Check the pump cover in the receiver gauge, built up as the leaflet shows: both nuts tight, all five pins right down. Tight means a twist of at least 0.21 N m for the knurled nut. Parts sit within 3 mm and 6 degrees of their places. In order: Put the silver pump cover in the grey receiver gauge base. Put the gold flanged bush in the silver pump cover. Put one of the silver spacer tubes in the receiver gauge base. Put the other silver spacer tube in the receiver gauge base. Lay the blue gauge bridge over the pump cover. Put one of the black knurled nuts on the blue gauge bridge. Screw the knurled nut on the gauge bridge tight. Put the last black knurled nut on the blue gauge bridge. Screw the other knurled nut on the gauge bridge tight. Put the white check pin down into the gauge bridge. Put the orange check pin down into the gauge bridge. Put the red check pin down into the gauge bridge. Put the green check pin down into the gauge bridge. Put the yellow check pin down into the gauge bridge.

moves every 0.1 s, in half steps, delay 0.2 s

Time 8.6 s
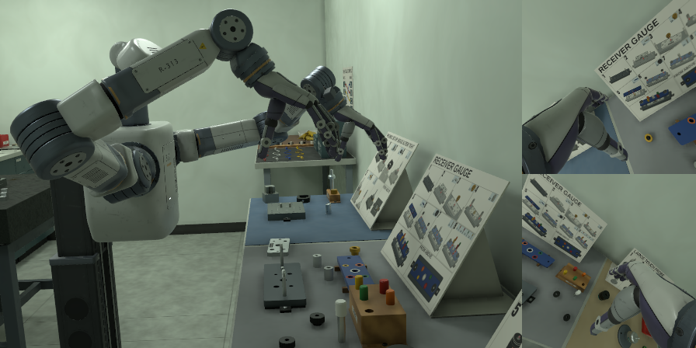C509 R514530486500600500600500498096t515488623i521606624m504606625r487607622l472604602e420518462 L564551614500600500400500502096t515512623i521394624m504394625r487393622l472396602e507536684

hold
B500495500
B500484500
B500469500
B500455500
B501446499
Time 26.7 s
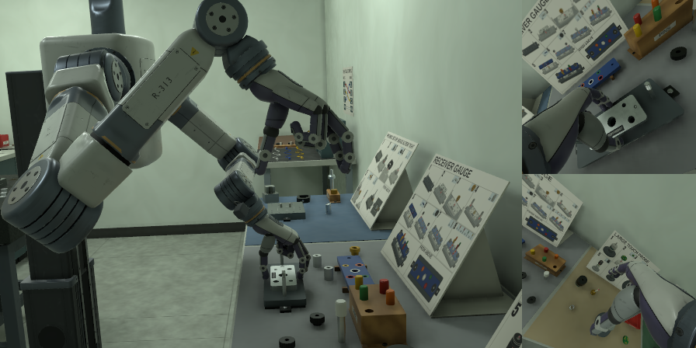C509 R513530445500600500600500498096t515488623i523606624m506606625r490540566l479539559e431536427 L508609558499600499400499502066t515495625i524413626m506413626r490458557l478459551e483553642

Lr500499504l501501506
Lr500500504
L500496500t500495500i500506500m500506500r500501505
L500478500t500489500i500512500m500512500r500501503
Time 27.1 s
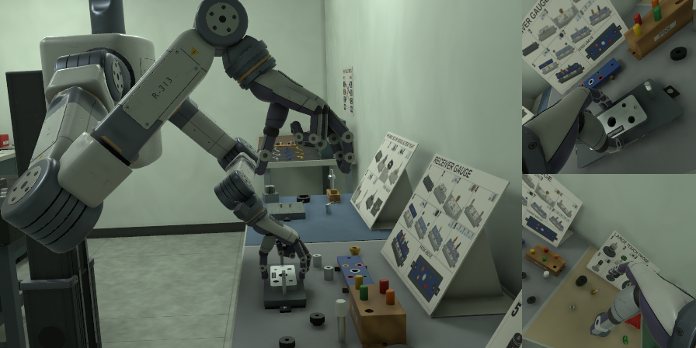C509 R514530445500600500600500498096t515488623i523606624m506606625r490540566l479539559e431536427 L508609558499600499400499502069t515495625i524411625m506411626r490459562l479461557e483553642

L503456503500502500500t500489500i500511500m500512500e513482504
L517446519500510500500t500497500i500505500m500506500e520464526
L535450539502520501500t500497500i500502500m500502500
L552470558500526500500t500497500
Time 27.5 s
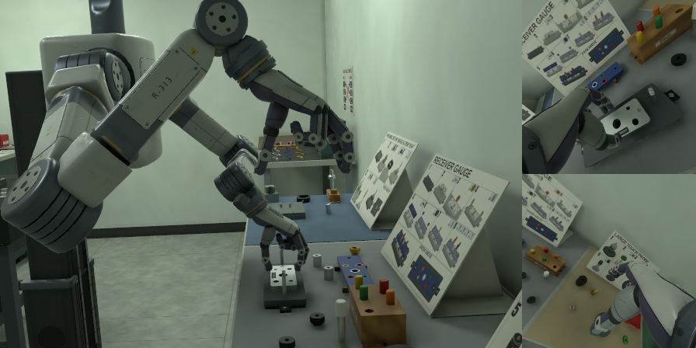C509 R513530445500600500600500498096t515488623i523606624m506606625r490540566l479539559e431536427 L509602558499600499400499503047t515485625i524423625m506423626r490460566l479461559e484552643

L565488570500530500500t500500499i500501500m500501500
L569498578500532500500t500495499i500504500m500504499r500500499l500500499
L571498578500532500500t500499500i500501500m500500499r499500500l500499500e483434576
L570500576500532500500m500499500r500500501e484434564
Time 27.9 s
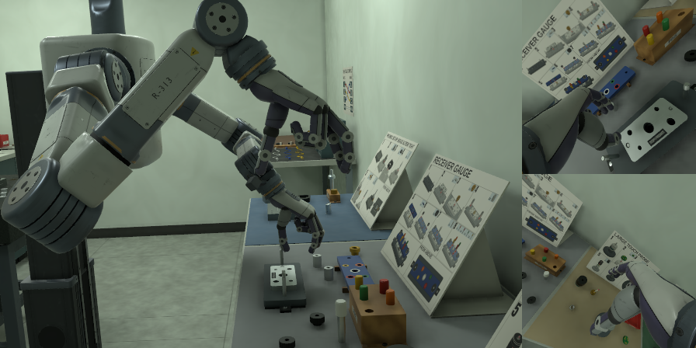C509 R514530446500600500600500498096t515488623i523606624m506606625r490540566l479539559e431536427 L521597571499600500403499523045t515484624i524424626m506424626r490460566l479461559e485540657

L569502578500532500500r500500501l500500501e485438554
L569502578498532499500i500499500
L571500578498532499500
L571498578500532500500
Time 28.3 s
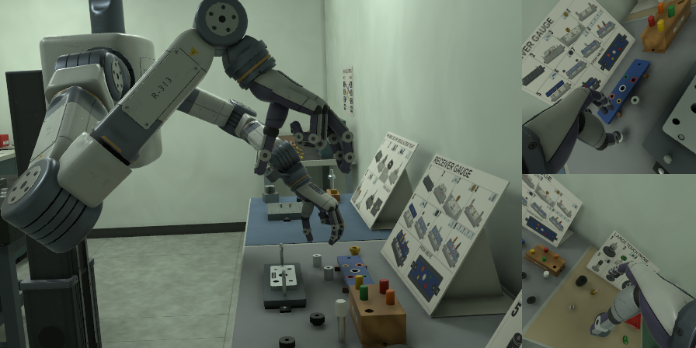C509 R513530445500600500600500498096t515488623i523606624m506606625r490540566l479539559e431536427 L535597588499600501411499546043t515482624i524425626m506424625r490460566l479461560e482527671

L569500578500532500500
L562510567500530500500
L557520562501528498500
L543528546499524498500
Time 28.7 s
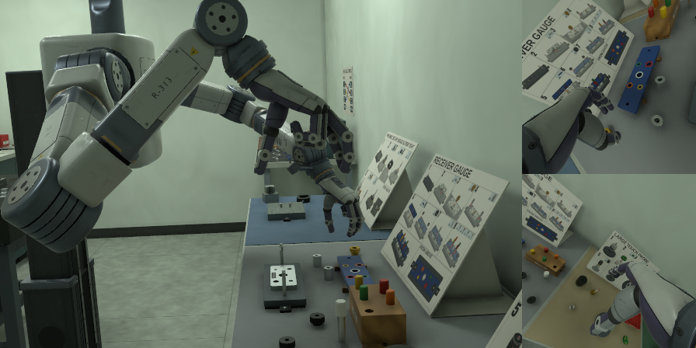C509 R513530446500600500600500498096t515488623i523606624m506606625r490540566l479539559e431536427 L550597605499600500424499565043t515482624i524424626m506424625r490460566l478461560e482516676

L525538528498520499500
L509534513500514500500
L501520502
L500508500
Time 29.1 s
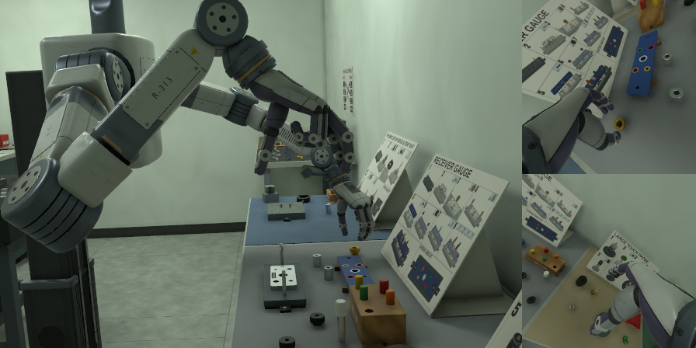C509 R514530446500600500600500498096t515488623i523606624m506606625r490540566l479539559e431536427 L558604613500600500436500576043t515482624i524424626m506424625r490460566l478461560e484518673

hold
hold
hold
L498514499500502500500t500495500i500505500m500505500
L498526499
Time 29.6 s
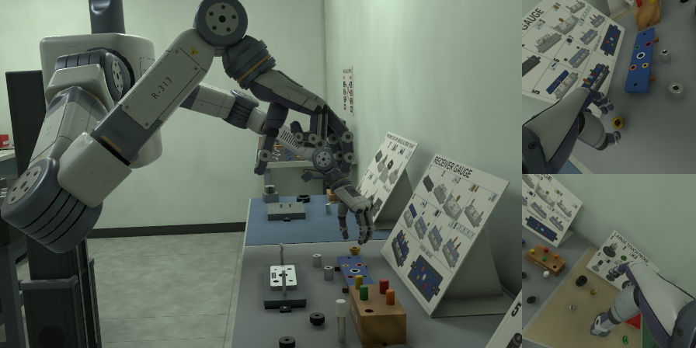C509 R513530445500600500600500498096t515488623i523606624m506606625r490540566l479539559e431536427 L558606613500600500437500577043t515482624i524424626m506424625r490460566l478461560e484520672

L498528499t500495500i500506500m500505500
L499520498t500495500i500506500m500505500
L498512499t500496500i500506500m500505500
Lt500496500i500506500m500505500
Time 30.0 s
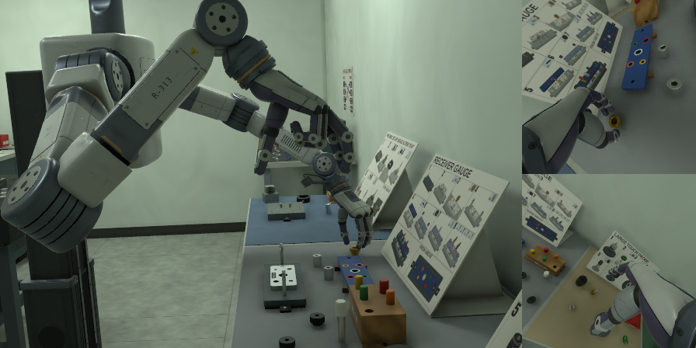C509 R514530445500600500600500498096t515488623i523606624m506606625r490540566l479539559e431536427 L558610613500600500437500578033t515478624i524430626m506429625r490460566l478461560e484522671

L502500501t500495500i500506500m500505500
Lt500495500i500506500m500506500
Lt500499499i500502499m500501499
Lt500493498i499503498m500502498r500500499l500500499
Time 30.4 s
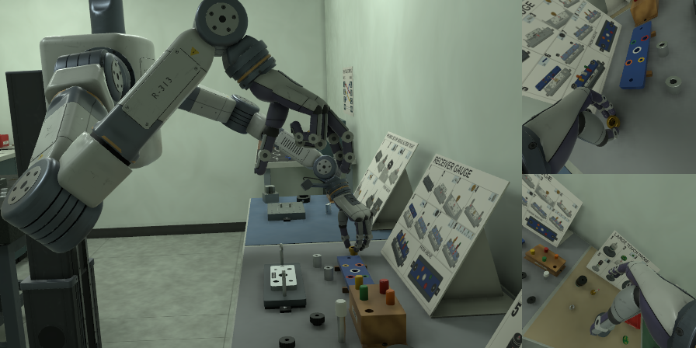C509 R513530445500600500600500498096t515488623i523606624m506606625r490540566l479539559e431536427 L558611613500600500437500578022t515473625i524437626m506435626r490460566l478461560e484523671

Lt501487496i499505498m500504497r500500497l501500497
Lt501484496i499507498m500506498
Lr500500497l501499497
L500496500r500500497
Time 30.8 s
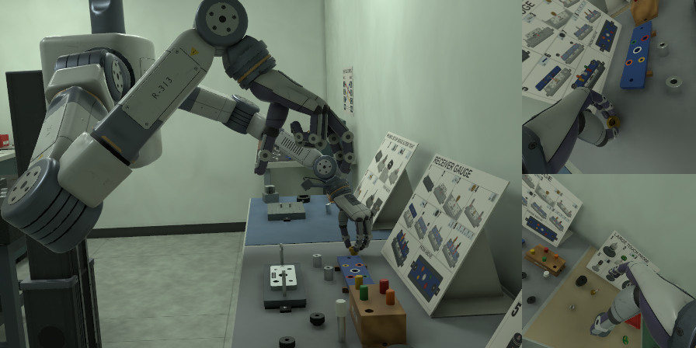C509 R514530445500600500600500498096t515488623i523606624m506606625r490540566l479539559e431536427 L558611613500600500437500578020t515472624i524438625m506436625r490460565l479461559e484523671

L500490500t501494499i499504499m500503499r500500497l500500498
L500472500r500500497l500500498e502478509
L499448498t501496499m499504499r500499498e499462516
L487424486t501495499i499502500l500499499e495450524
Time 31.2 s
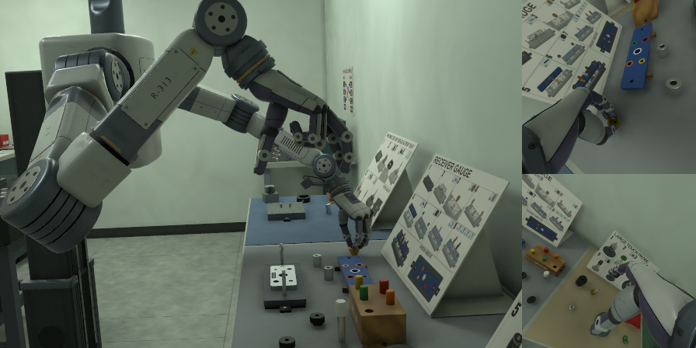C509 R513530445500600500600500498096t515488623i523606624m506606625r490540566l479539559e431536427 L558610613500600500437500578011t515466623i524442624m507437625r490460561l479460555e484523671

L470414473t501494498r500499499l500499499
L452428449t500493498i500504499m500505498r500499498l500499498
L436456432t500494498i500504499m500504499
L429480422t499504503i501501502m501501502r500501507l501502507
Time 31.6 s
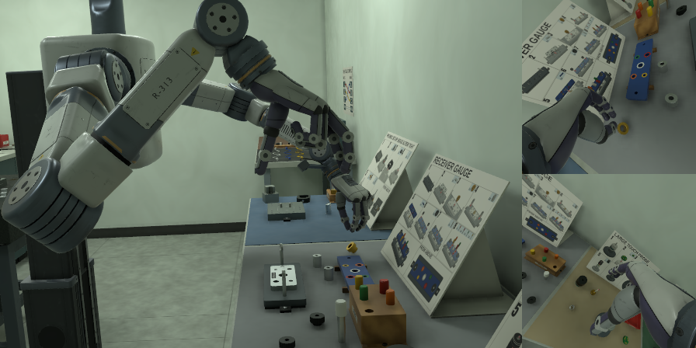C509 R514530446500600500600500498096t515488623i523606624m506606625r490540566l479539559e431536427 L555595610500600500437500578005t516462622i523444624m506441624r490459559l478459554e483513676

L425492419t499505503i501500502m501501502
L424500416t499502503i501503501m500502502
L437500430t500497501i500504500m500505501
L465500463t500495500m500505500
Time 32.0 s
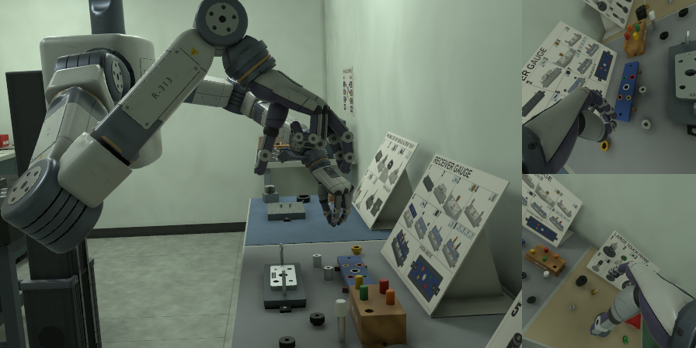C509 R514530445500600500600500498096t515488623i523606624m506606625r490540566l479539559e431536427 L541589594500600500437500578003t515463624i524446626m507444625r490460564l479461558e483510676

Li499503499m500502499
Lt501491497i499504498m499504498r500500499l500500499
L500500500t501487495i498506497m499506497r500500497l500500497
L505500505t502486495r500500498l500500498
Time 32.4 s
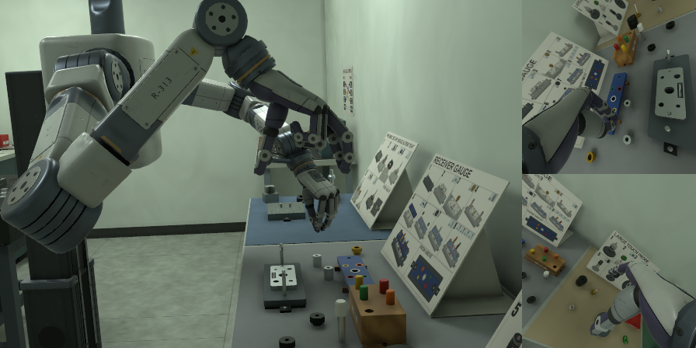C509 R513530445500600500600500498096t515488623i523606624m506606625r490540566l479539559e431536427 L532589585500600500437500578000t515460625i524449626m506448626r490460566l479461560e484513675

L523500523t501497498i500498500m500497499
L544500544t500514501i501486502m501483501r500500502l500500501
L561500563t500525501i501474501m501476501l500500502
L570502574t500523501i500480500m500480501
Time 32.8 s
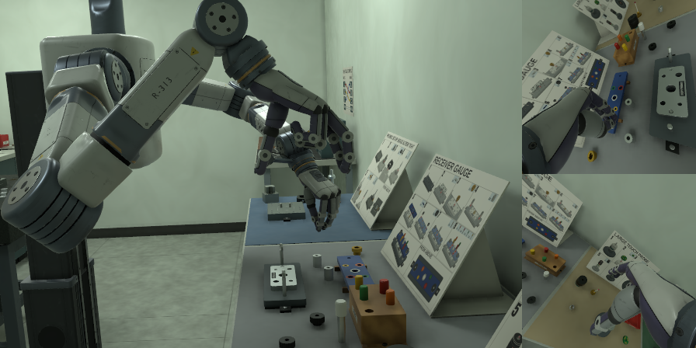C509 R513530445500600500600500498096t515488623i523606624m506606625r490540566l479539559e431536427 L534589587500600500437500578000t515456623i524449625m506449625r490460563l479461558e484513675

L573508579i499489499r500500501
L570520576t500505500
L562546566
L548566549
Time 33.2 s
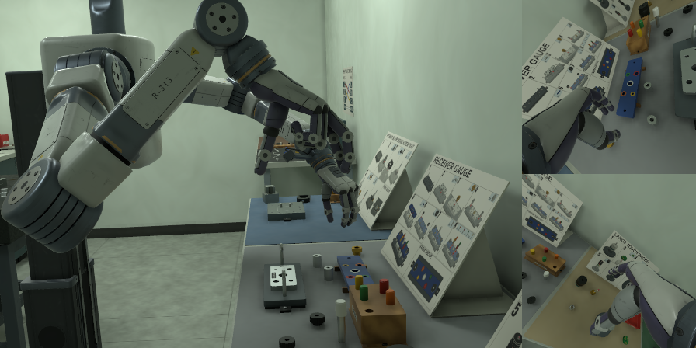C509 R514530446500600500600500498096t515488623i523606624m506606625r490540566l479539559e431536427 L548590602500600500437500578040t515480624i524426626m506425626r490460565l479461559e483509677

L529566529
L511550512
L501530502
L500514500e504502495
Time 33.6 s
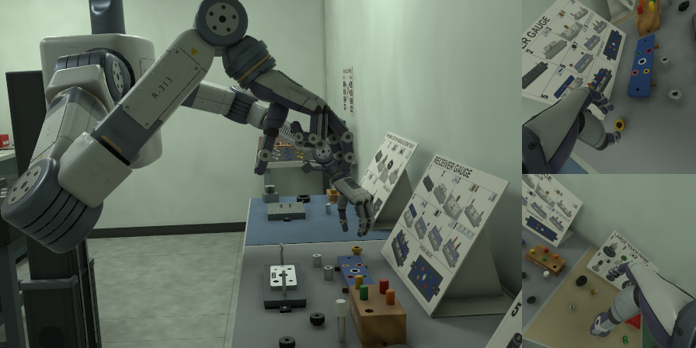C509 R514530445500600500600500498096t515488623i523606624m506606625r490540566l479539559e431536427 L559602613499600500437500578043t515482625i523425626m506424626r490460566l479461560e484517673

hold
hold
hold
hold
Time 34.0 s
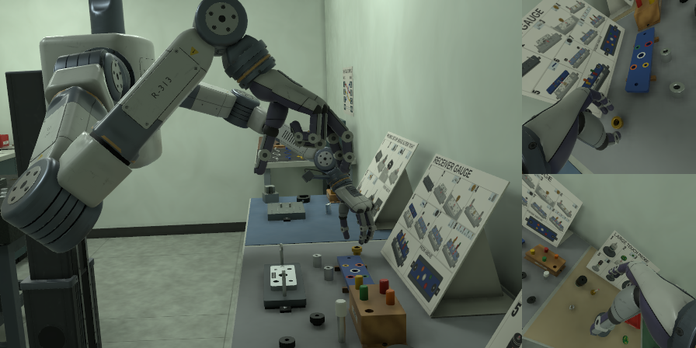C509 R513529445500600500600500498096t515488623i523606624m506606625r490540566l479539559e431536427 L559606614500600500437500578043t515482625i523425626m506424626r490460566l479461560e485519672

L501512502t500493500i500506500m500506500
L503524503
L502526501t500494500i500506500m500506500
L502520501t500495500i500507500m500506500
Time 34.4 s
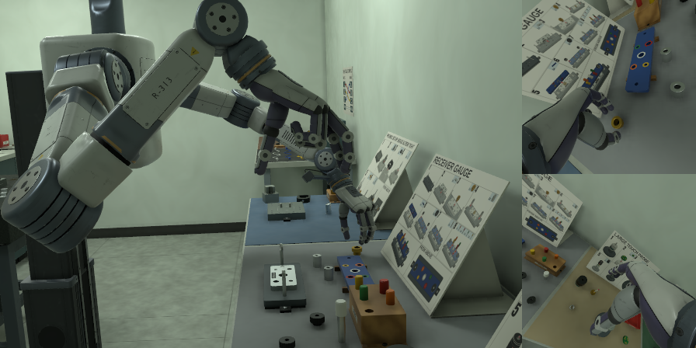C509 R513530445500600500600500498096t515488623i523606624m506606625r490540566l479539559e431536427 L559607614500600500437500578040t515481625i523426626m506425626r490460566l479461560e485520672

L500512500t500495500i500507500m500506500
Lt500495500i500504500m500506500
Lt500498500i500500499m500506500
Lt500497499i500504499m500502499
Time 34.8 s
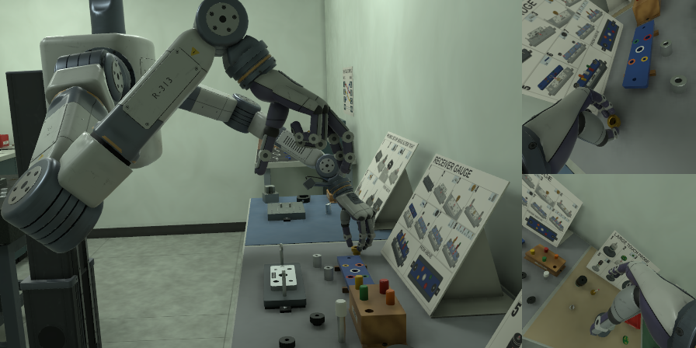C509 R514530445500600500600500498096t515488623i523606624m506606625r490540566l479539559e431536427 L560611614500600500437500578023t515473625i524435626m506434626r490460566l479461560e485523670

Lt501492498i500506499m500503498r500500498l500500499
Lr500500497l501500497
Lt501491498m500504499
Lt500492498m500503499r500500497l501500497
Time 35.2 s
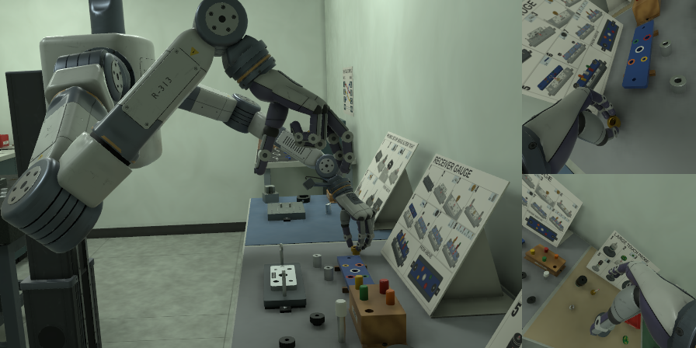C509 R513530445500600500600500498096t515488623i523606624m506606625r490540566l479539559e431536427 L560611614500600500437500578020t515472625i524438626m506436626r490460565l479461559e485523670

Ll500499498
L501498502i499503499m500503499r500499498
L501490502i499504499m500503499
L502472501m500503499
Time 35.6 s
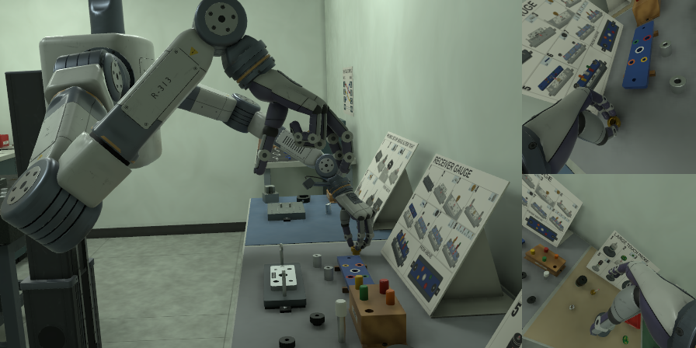C509 R513529445500600500600500498096t515488623i523606624m506606625r490540566l479539559e431536427 L559611614500600500437500578015t515468624i524439625m506437625r491460561l479461556e485523670

L497452495t500496499i500502499m500503499r499499499l500499499
L481442480t500496499i500502499m500502499r499499498l500499498
L461442460t500502502i501501501m500502501r500501506l500501505e499452518
L445462443t500502503
